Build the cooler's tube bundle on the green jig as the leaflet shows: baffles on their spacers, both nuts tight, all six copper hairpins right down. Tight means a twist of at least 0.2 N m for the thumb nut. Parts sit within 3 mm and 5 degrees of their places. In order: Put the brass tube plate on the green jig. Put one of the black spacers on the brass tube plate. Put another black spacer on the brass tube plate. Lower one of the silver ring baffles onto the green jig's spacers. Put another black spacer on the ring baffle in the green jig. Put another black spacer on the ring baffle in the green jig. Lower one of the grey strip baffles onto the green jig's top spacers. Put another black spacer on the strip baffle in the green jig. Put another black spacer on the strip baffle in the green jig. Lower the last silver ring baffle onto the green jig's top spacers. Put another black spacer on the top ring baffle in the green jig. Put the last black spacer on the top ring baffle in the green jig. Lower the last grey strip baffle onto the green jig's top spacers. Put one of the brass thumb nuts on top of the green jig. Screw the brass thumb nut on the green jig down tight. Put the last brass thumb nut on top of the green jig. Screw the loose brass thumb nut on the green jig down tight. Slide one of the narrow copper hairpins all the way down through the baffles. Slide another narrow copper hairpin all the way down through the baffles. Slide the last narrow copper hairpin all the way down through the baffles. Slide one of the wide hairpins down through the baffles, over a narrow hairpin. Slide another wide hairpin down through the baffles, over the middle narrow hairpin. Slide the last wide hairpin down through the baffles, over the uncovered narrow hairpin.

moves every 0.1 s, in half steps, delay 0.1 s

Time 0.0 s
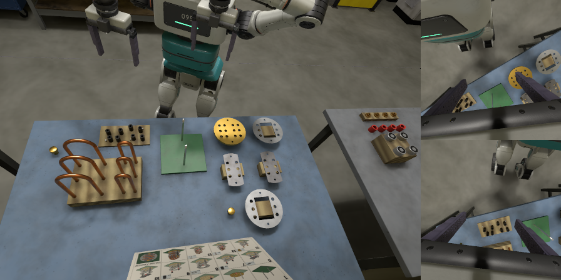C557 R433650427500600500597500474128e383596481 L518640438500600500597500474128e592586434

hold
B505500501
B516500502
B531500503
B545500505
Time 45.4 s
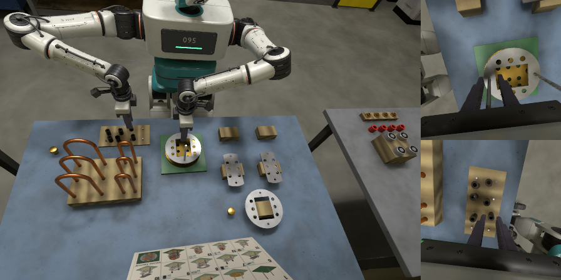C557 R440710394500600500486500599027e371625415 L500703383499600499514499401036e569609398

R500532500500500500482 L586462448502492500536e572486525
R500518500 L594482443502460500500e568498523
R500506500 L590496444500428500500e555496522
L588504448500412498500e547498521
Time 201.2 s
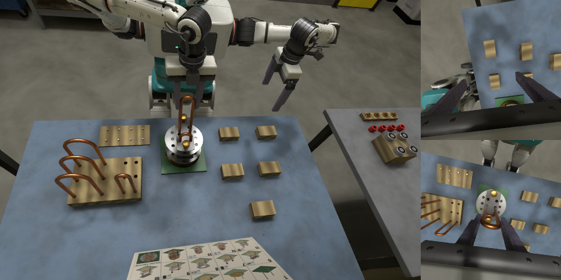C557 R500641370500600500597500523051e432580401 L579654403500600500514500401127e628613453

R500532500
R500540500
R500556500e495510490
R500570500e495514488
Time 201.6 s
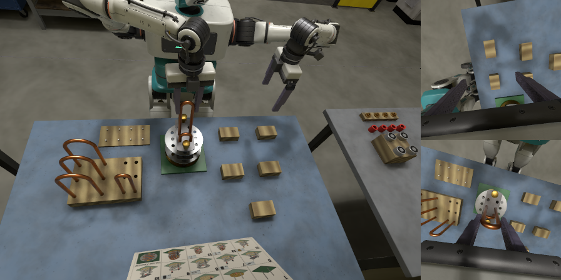C557 R500649370500600500597500524051e431582399 L579654403500600500514500401127e628613453

R500578500e495520484
R500580500e497524482
R498574500e499524482
R500568500e501522484
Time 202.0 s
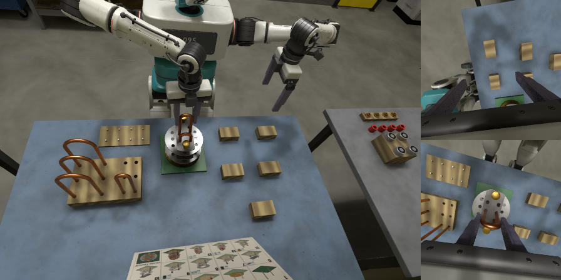C557 R500667370500600500597500524051e430587395 L579654403500600500514500401127e628613453

R500554500e503518488
R500538500e503514492
R500530502e502510494
R500526502500500500511
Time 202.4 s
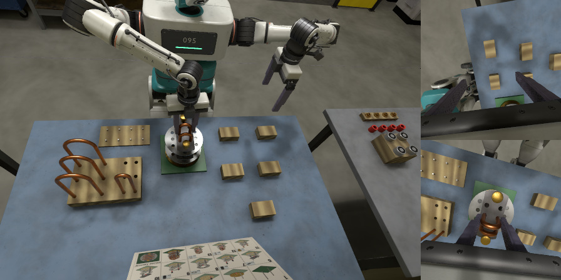C557 R499678370500600500597500524051e431591393 L579654403500600500514500401127e627613453

R500514500
R500504500
hold
hold
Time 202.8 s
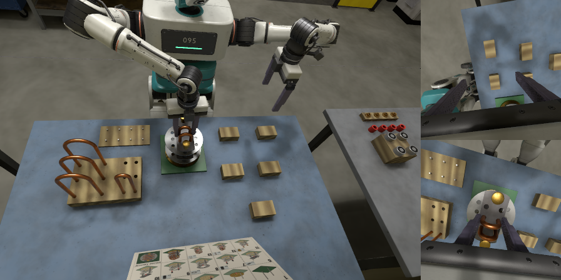C557 R500680370500600500597500524062e431591393 L579654403500600500514500401127e627613453

hold
hold
hold
hold
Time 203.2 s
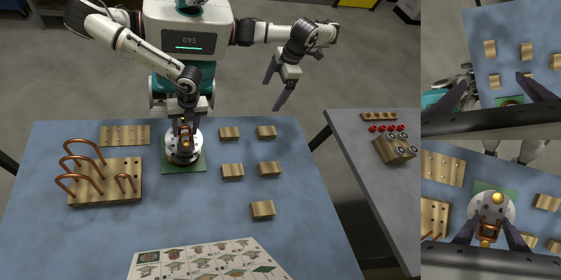C557 R500680370500600500597500524062e431591393 L579654403500600500514500401127e627613453

hold
hold
R500474500
R498448498
R493430489
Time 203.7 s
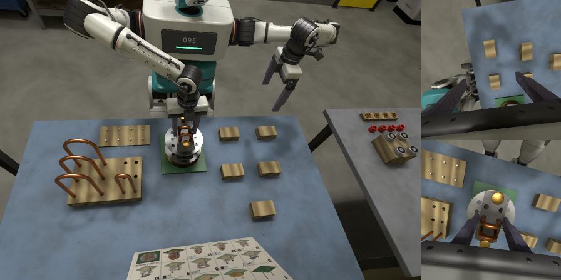C557 R499676370500600500597500524062e430590394 L579654403500600500514500401127e627613453

R482424479500502500500e485478517
R459434457500504500500e475484512
R439450435500504500500e468498504
R428468420500504500500e466510498
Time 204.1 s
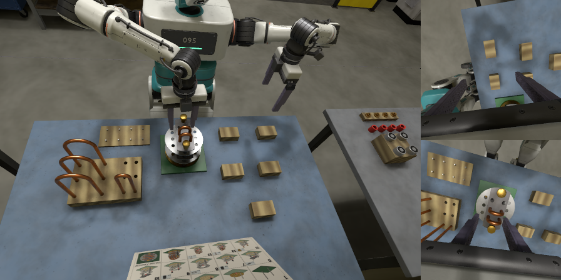C557 R493662363500600500597500522062e425587396 L579654403500600500514500401127e628613453

R424482416500506500500e470518494
R422492416e477522490
R422500416500504502500e483526487
R422506416500506502500e489526485
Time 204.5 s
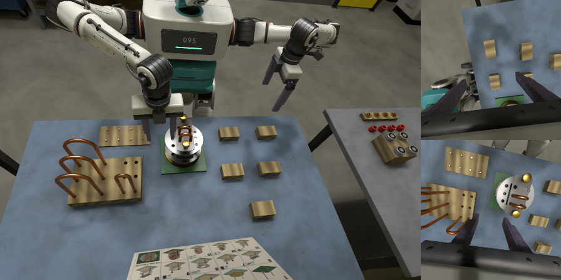C557 R476658345501600500598499519062e419592394 L579654403500600500514500401127e628613453

R424514416500506500500e495530484
R426522418498504500500e501534480
R431530425498504502500
R450534446498504502500
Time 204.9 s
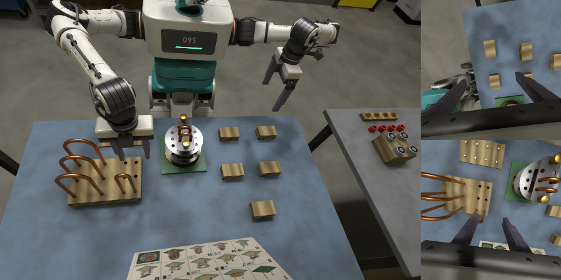C557 R459661327501600501599499515062e420600389 L579654403500600500514500401127e628613453

R470534466
R487520483
hold
hold
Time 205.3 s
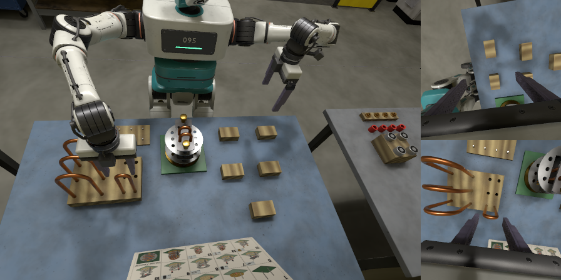C557 R453667321500600500599500514062e420603388 L579654403500600500514500401127e628613453

R500500500
R500504500
R500522500
R500542498
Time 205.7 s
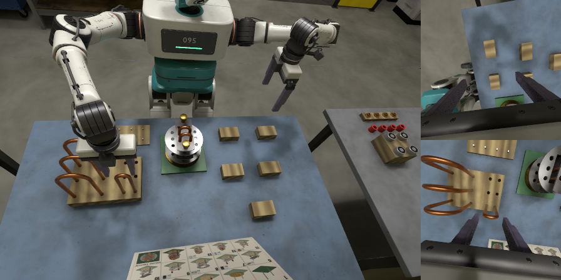C557 R453668321500600500599500514062e419604388 L579654403500600500514500401127e628613453

R500554498
R500554500e494514496
R500546502
R500534500
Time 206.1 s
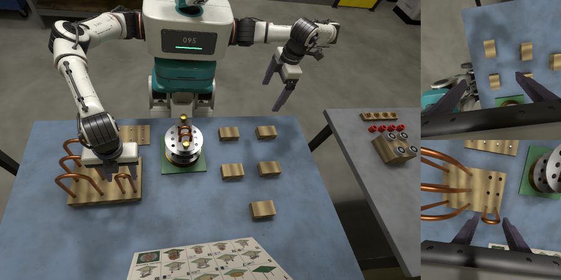C557 R453679321500600500599500514062e418608387 L579654403500600500514500401127e627613453

R500520500
hold
hold
R500498500500500500478
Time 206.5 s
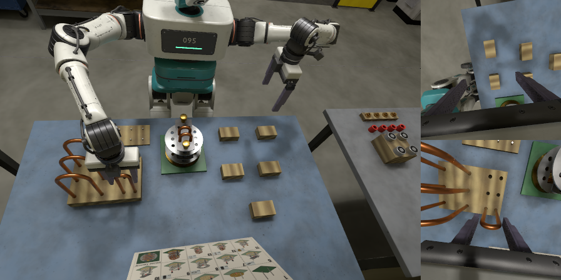C557 R453683321500600500599500514062e418609386 L579654403500600500514500401127e627613453

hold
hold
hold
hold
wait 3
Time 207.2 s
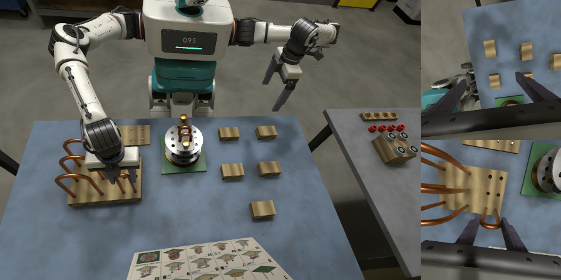C557 R453682321500600500599500514051e418609386 L579654403500600500514500401127e627613453

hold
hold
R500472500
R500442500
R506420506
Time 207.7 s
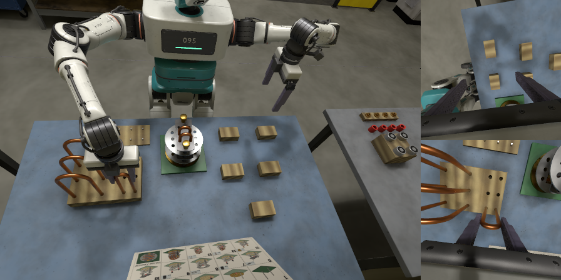C557 R453677320500600500599500514052e418607387 L579654403500600500514500401127e627613453

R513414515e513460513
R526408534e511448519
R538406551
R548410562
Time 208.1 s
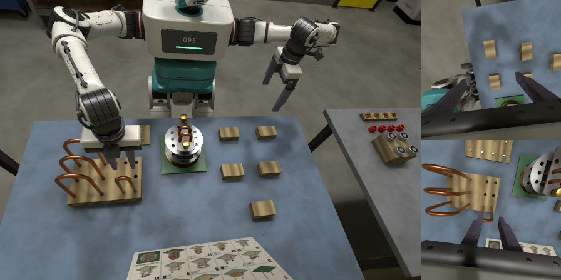C557 R459657327500600499599500514040e419596391 L579654403500600500514500401127e628613453

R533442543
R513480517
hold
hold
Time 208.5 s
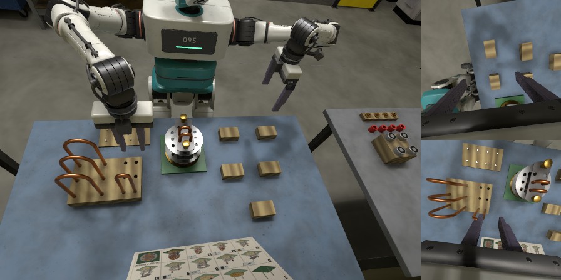C557 R463649333500600500599500514040e420592394 L579654403500600500514500401127e628613453

hold
R500500500
R494504494500500500522
R487510485
R476532470
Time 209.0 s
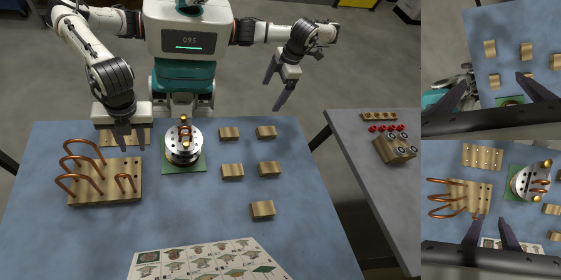C557 R463650332500600500599500514040e420593393 L579654403500600500514500401127e628613453

R463564455500498500500
R461578453
R469570462500498500500
R480544474
